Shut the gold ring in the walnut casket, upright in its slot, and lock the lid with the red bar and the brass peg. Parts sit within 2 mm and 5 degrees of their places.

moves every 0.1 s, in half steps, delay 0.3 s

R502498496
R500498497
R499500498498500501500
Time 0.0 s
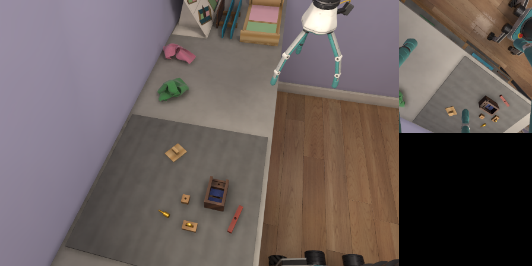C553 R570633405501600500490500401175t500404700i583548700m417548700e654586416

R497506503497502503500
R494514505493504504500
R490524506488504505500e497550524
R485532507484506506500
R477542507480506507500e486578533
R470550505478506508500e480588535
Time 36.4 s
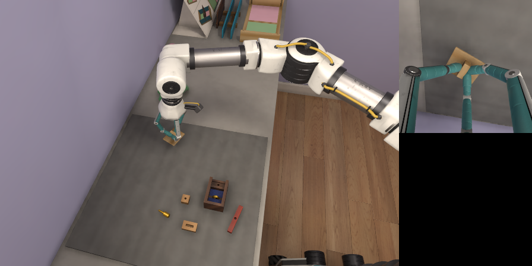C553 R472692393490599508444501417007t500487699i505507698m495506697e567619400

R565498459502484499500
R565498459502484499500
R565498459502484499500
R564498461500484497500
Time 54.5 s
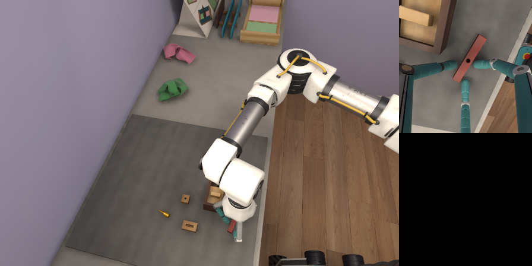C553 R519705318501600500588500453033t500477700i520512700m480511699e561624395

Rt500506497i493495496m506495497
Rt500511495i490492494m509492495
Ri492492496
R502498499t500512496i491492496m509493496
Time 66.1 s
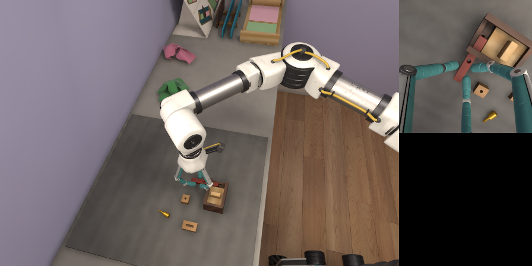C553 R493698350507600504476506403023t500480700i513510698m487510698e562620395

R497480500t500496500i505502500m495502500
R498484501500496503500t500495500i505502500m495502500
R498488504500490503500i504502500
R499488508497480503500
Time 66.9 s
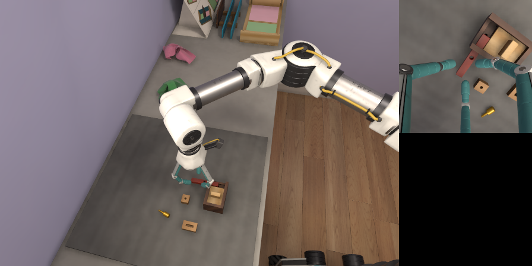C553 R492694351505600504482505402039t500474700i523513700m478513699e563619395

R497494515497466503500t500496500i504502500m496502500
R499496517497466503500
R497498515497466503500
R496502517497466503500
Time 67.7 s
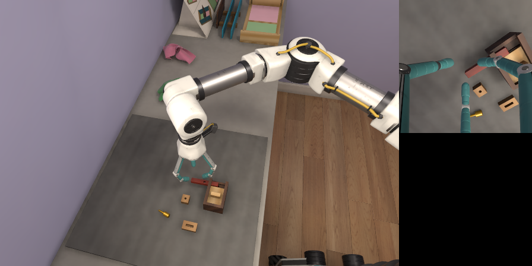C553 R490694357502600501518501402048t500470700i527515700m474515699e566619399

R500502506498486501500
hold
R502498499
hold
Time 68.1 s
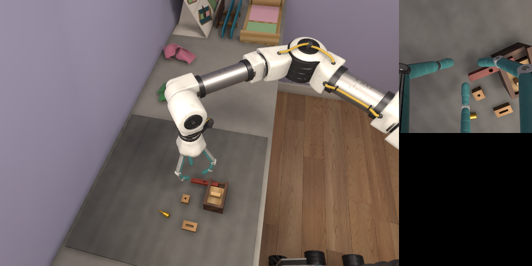C553 R489695359501600500533500406048t500470700i527515700m474515699e567620400

hold
R500500497
R499502498501498502500
R499506498
R502510499
R503512497502500499500
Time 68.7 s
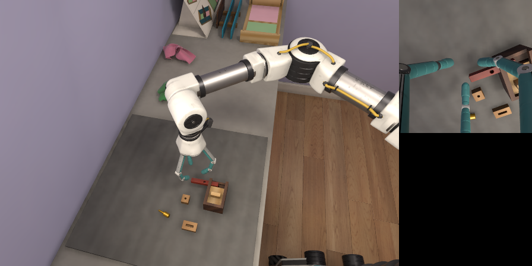C553 R489695359500600500535500406048t500470700i527515700m474515699e568620401

R503514497
R503514497
R505512496
R506508498
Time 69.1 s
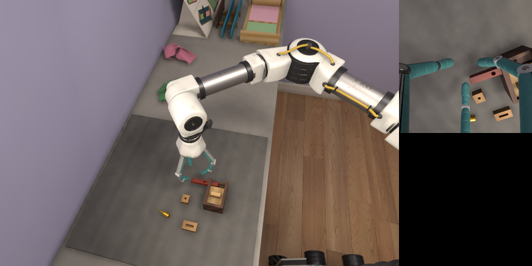C553 R488697359500600500536500407048t500470700i527515700m474515699e567621401

R507504496
R509500498
R510498496
R510494496
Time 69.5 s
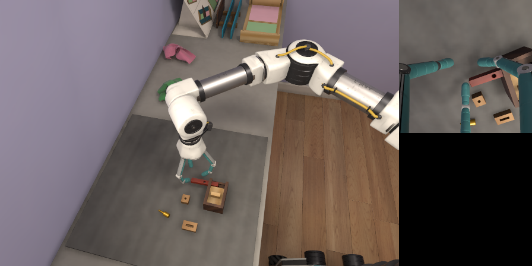C553 R489699359501600501536500407048t500470700i527515700m474515699e567622400

R512494495
R512492495
R512494495
R510494496
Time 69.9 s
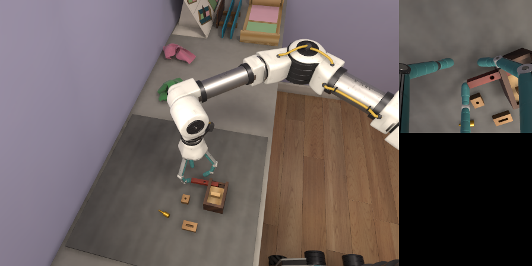C553 R490699359501600501536500407048t500470700i527515700m473515699e568622401

R512494495
R512494495
R512494495
R510496496
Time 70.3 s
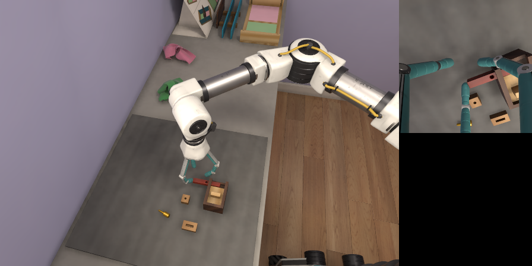C553 R491699359501600501536500407048t500470700i527515700m473515699e569622402

R510496496
R510496496
R509496495
hold
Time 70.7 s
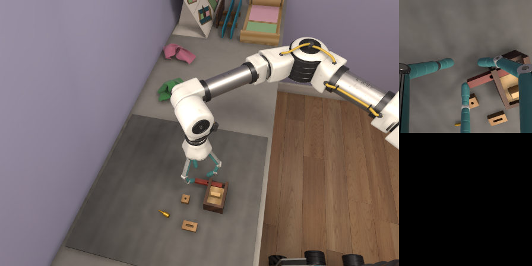C553 R493698358501600501536500407048t500470700i527515700m473515699e570622403

hold
R503498497
hold
hold
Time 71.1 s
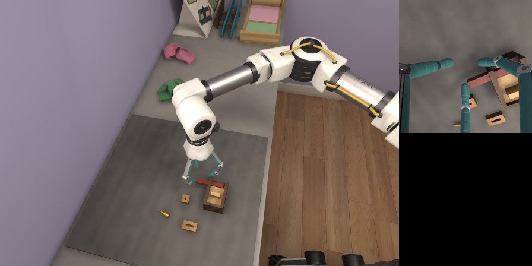C553 R494698358501600501536500407048t500470700i527515700m473515699e570621403

hold
R504498499
R507498499498500501500
R509498498
R509496498
R507496496
R507496496
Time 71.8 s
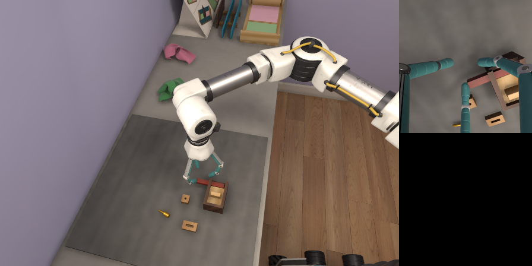C553 R494698358500600500536500407048t500470700i527515700m473515699e570622403

R509498495
R510498496
R512498495
R513498494
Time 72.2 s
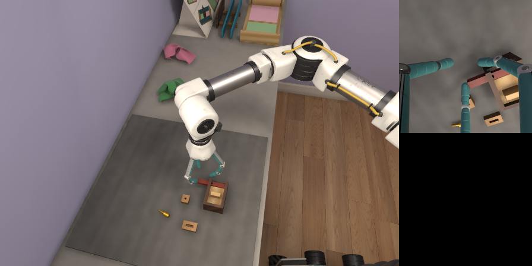C553 R495698358500600500536500407048t500470700i527515700m473515699e571622404

R513498494
R513496494
R512496495
R512496495
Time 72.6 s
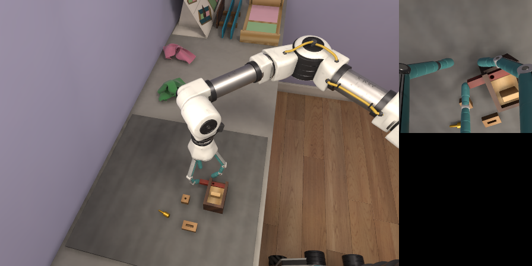C553 R497698358500600500535500407048t500470700i527515700m473515699e572622405

R513498497
R512498495
R512498495
hold
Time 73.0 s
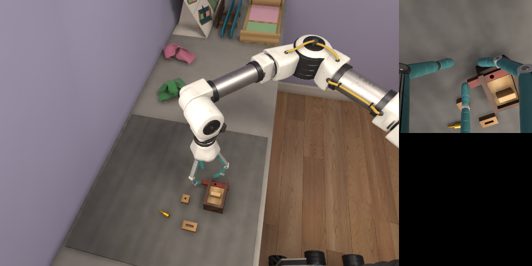C553 R499698357500600500536500407048t500470700i527515700m473515699e573622406

R507498496
hold
hold
hold
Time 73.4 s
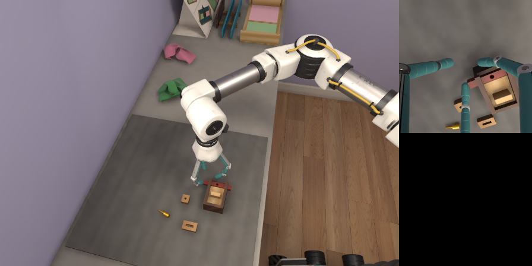C553 R500698357500600500536500407048t500470700i527515700m473515699e574622406

hold
R503496497
hold
hold
R505496496
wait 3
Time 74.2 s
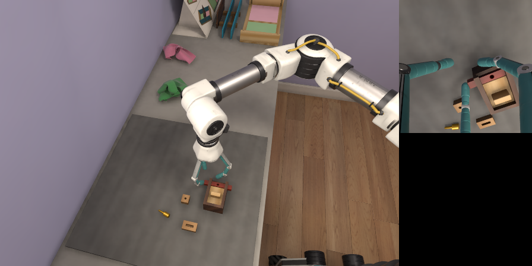C553 R500698357500600500536500407048t500470700i527515700m473515699e574622407

hold
R497496500
R493494501502500499500
R486486502503498500500
R479476503505496503500
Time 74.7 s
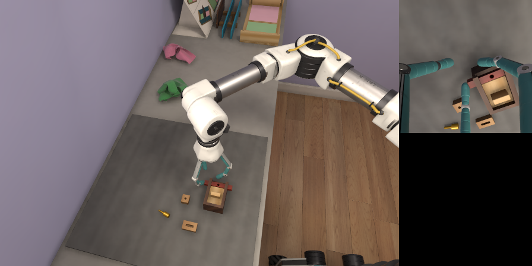C553 R501698356500600500536500407048t500470700i527515700m473515699e574622407

R473458505508494506500
R470444505511492509500
R469446501516488512500
R469460495519484515500t500504500i497498500m502499500
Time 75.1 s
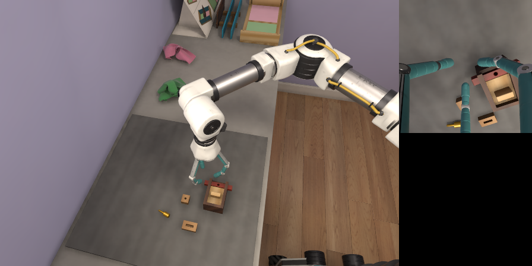C553 R498696357500600501537501407048t500470700i527515700m473515699e573621405

R471476485521482519500t500509500i492496500m507496500e486474483
R473490478521482519500t500511500i490494500m510494500
R474496467523480520500t500506500i495497500
R475500456523480520500t500503500i496498500
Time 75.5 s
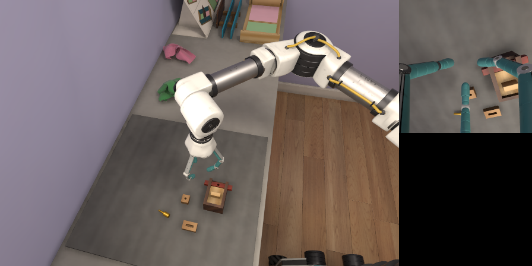C553 R492689358493599509542511410045t500472700i525514700m474515699e571617403

R477500446523480520500t500504499i495498499m503498499
R477500440523480520500t500501500i498499500m501500500
R478502435523480520500
R479502433524480522500
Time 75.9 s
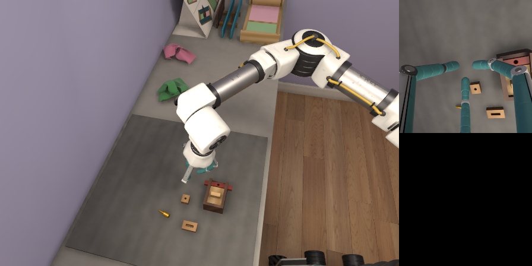C553 R487688354481596519550527417026t500481700i517510700m483509699e568614400

R481504432524480522500
R479504433524480522500
R480504438523480520500
R480504440523480520500e467488449
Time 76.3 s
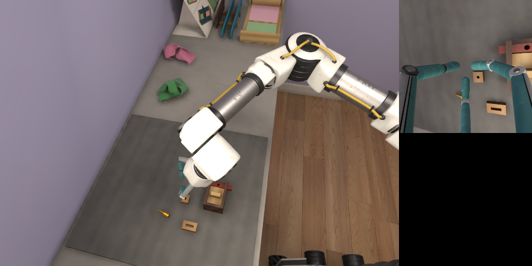C553 R482688345468590528554542427023t500482700i515509700m484509699e562612393

R481504448523480520500
R481506453523480520500
R480510459523480520500
R480516462523480520500
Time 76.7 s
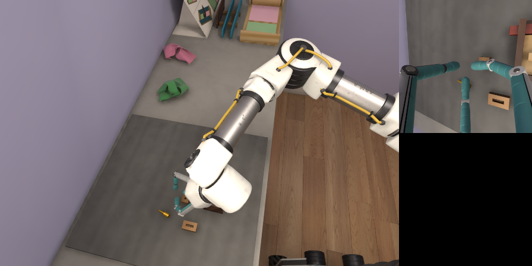C553 R478689336455582535556557440023t500482700i515509700m484509699e556610385

R481524463523480520500
R481530466523480520500
R484534472521482519500
R486536481520484517500
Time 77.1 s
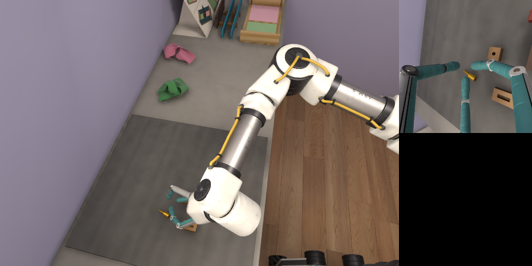C553 R474690329442572539555569454023t500482700i515509700m484509699e552609378

R490534488516488512500
R493532492511490509500
R496524498
R497518500
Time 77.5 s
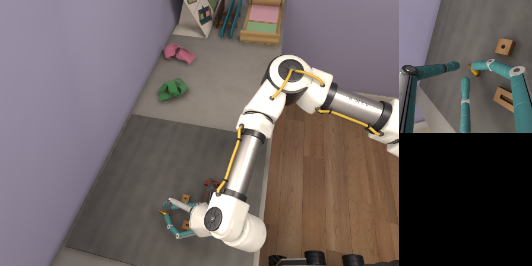C553 R470695326432561541552579468023t500482700i515509700m484509699e548611371

R500512500
hold
hold
hold
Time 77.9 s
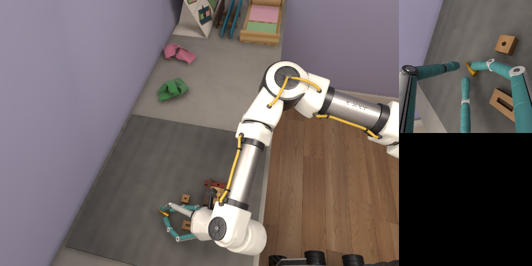C553 R469699325429558540550582472023t500482700i515509700m484509699e547614370

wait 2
R502502499
R500504500501502502500
R500508500
R499508498e496504493
R499508498500500500500
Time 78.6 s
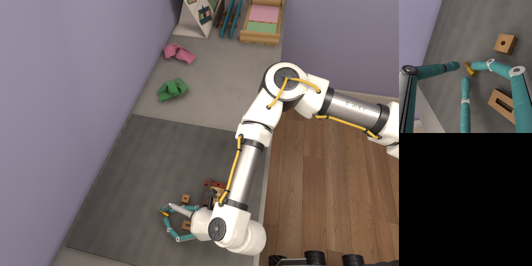C553 R469700325429558540550582472023t500482700i515509700m484509699e546615370

R499508498
R500506500
R502506499
hold
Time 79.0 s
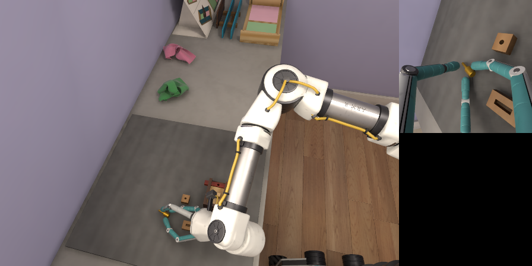C553 R469702326429557541550582472023t500482700i515509700m484509699e546616369

R500502497
hold
R502500496
R503500497
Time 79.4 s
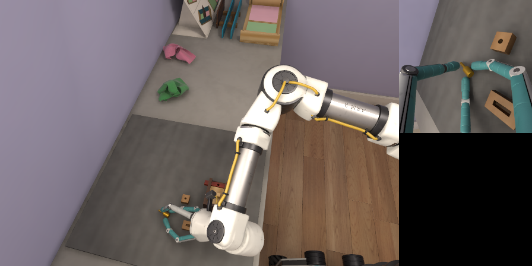C553 R468703326429557541550582472023t500482700i515509700m484509699e546616369

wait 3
Ri501502500
Rm499502501
hold
Ri501503500
Rm499503501
Rt500504499i498500500m502500500
Rt500506500i496499501m505498500
R500500497
Rt500504500i496498500m505498500
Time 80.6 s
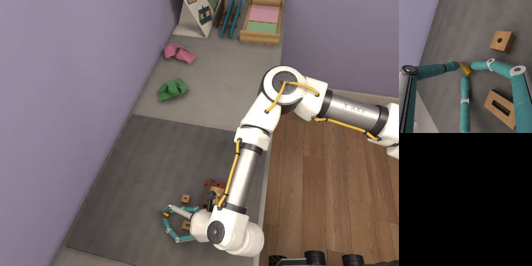C553 R468703326429557541550582472023t500482700i516508699m484508700e546617368

Rt500505500i499500500m501500500
Rt500505500
Rt500505500
Rt500501499i497499499m503499499
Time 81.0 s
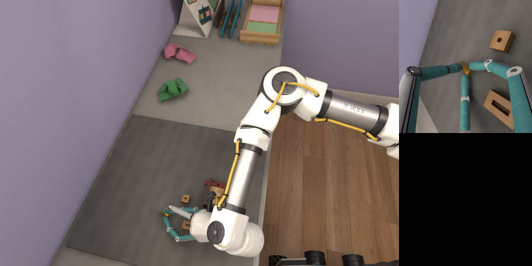C553 R468704325429557541550582472013t500488700i513506700m488506700e546617368

Rt500505498i491496497m509495497
R502498499t500508496i487494495m513493495
hold
Rt500507498
hold
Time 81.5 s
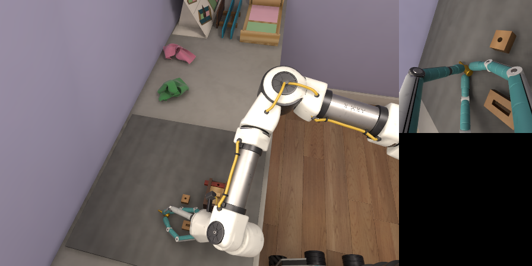C553 R468704325429557541550582472010t500492699i513506700m489506700e546617368

Rt500505499m512495496
hold
hold
R502496499
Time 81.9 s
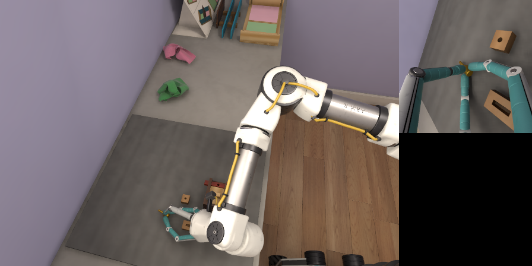C553 R468704325429557541550582472008t500494699i512506699m489505699e546617368

R502494499
R502490499
R502488499
R500482497i488495496m512498496
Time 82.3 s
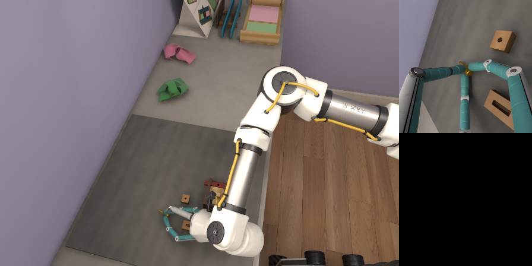C553 R468704325429557541550582472008t500494699i512506699m489505699e546617368

R500478497
R500474497t500504498i491497497m510496496
R502472499t500505498i492497497m508495497
R502502499
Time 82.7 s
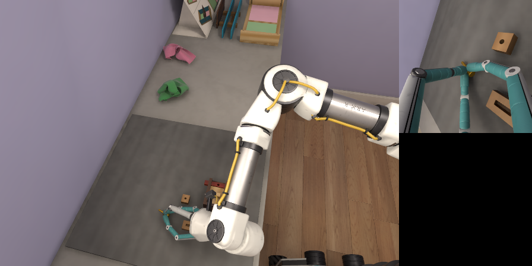C553 R468702326429557541550582472000t500497698i508503698m493503698e546616369

Ri493496498
hold
hold
hold
